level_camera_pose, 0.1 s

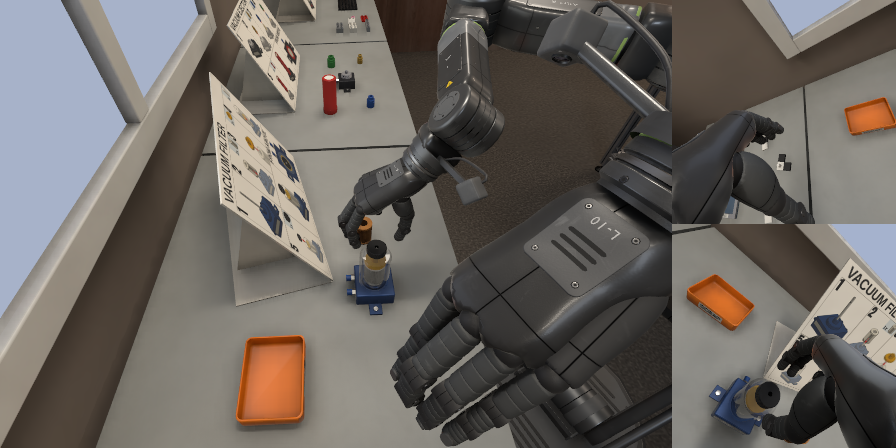R 55 449 377, 0 100 0, -100 0 -8, 56, tips 15 11 124, 24 82 125, 6 82 125, -10 40 66, -21 39 60. L 95 257 112, 0 100 0, 91 0 42, 96, tips 15 12 123, 21 -106 124, 4 -106 125, -13 -107 122, -28 -104 102. Camera 1457, -2 74 67, 100 3 0
R514612344500600500400500492056t500500500i500500500m500500500r500500500l500500500 L524564278500600500591500542096t500500500i500500500m500500500r500500500l500500500

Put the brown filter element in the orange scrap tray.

R513612346500600500401500489056r500501500
